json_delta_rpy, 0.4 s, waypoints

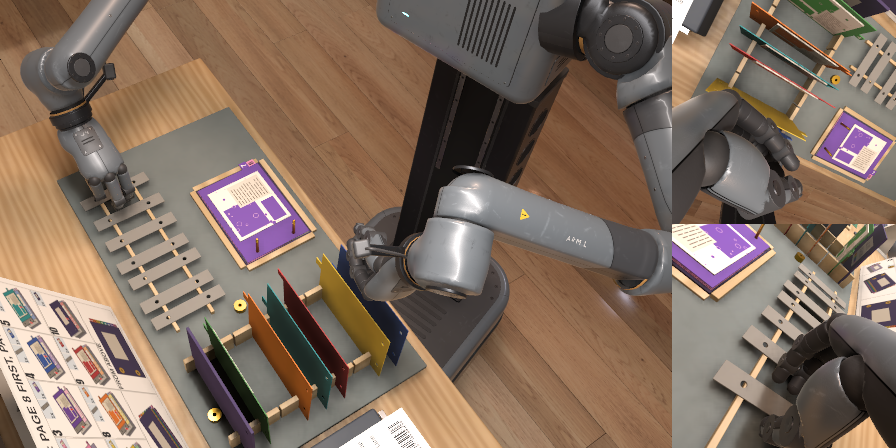R 499 -368 31, 0 0 -100, 26 97 0, 32, tips 17 22 124, 26 71 125, 6 70 125, -13 40 66. L 432 85 257, -50 -79 -36, -34 -20 92, 5, tips 17 -36 124, 24 -58 124, 6 -58 124, -14 -58 121. Camera 903 357 1091, -47 -31 -83, -63 77 6

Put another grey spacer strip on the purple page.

{"right": {"position": {"x": 0.0, "y": -0.1, "z": 2.0}, "thumb": {"thumb_x": 0.0, "thumb_y": 0.4, "thumb_z": -0.1}, "index": {"index_x": -0.5, "index_y": -0.1, "index_z": -0.4}, "middle": {"middle_x": 0.0, "middle_y": 0.3, "middle_z": 0.0}, "ring": {"ring_x": -0.3, "ring_y": 0.5, "ring_z": -0.4}}, "left": {"position": {"x": -0.2, "y": 0.0, "z": 0.1}, "thumb": {"thumb_x": 0.6, "thumb_y": -0.6, "thumb_z": -0.3}, "index": {"index_x": -0.2, "index_y": 0.6, "index_z": 0.2}, "middle": {"middle_x": 0.0, "middle_y": -0.2, "middle_z": 0.1}, "ring": {"ring_x": -0.4, "ring_y": 0.1, "ring_z": 0.0}}}
